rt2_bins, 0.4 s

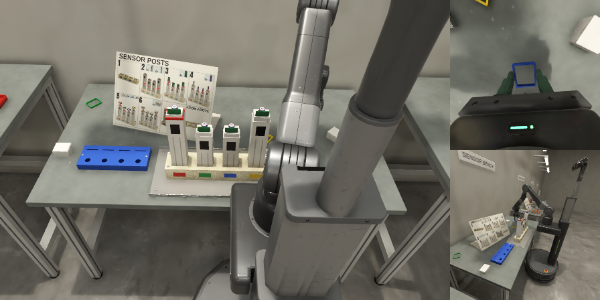R 581 -181 55, -1 -1 -100, 99 -15 -1, 46. Base. Camera -431 152 926, 70 0 -72, 1 -100 2

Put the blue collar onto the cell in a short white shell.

0 100 197 175 123 135 135 172 128 128 128
